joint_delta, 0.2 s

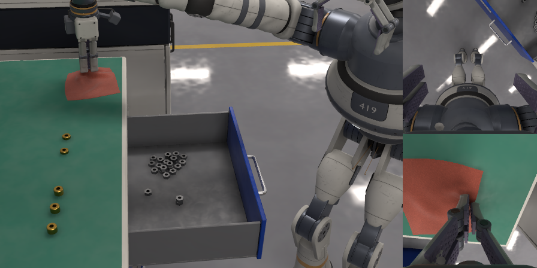R joints 137 28 -76 35 55 -90 -27, 417 -619 244, -2 -7 -100, -56 -83 7, 1. L joints 165 7 95 77 -40 -109 81, 281 -12 458, 0 0 -100, 0 -100 0, 120. Torso joints 372. Camera 1182 328 902, -64 -49 -59, -62 79 2

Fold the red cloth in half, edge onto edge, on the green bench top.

R481424465527460513528499 L500500500500500501500500
